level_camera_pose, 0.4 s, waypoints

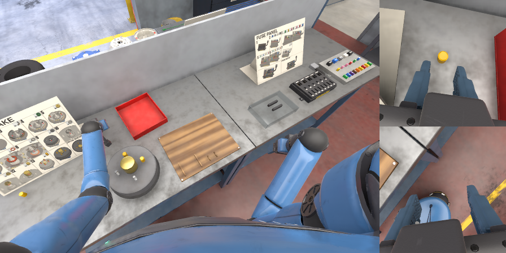R 372 683 313, 5 96 27, 99 0 -17, 69. L -472 802 511, -31 77 56, 87 0 50, 36. Base. Camera 850, 0 84 54, 100 0 0
R593671328505596527599500483069 L382700378469577556587500550036 B500500500

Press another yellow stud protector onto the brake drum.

L381701378468577556587500550036
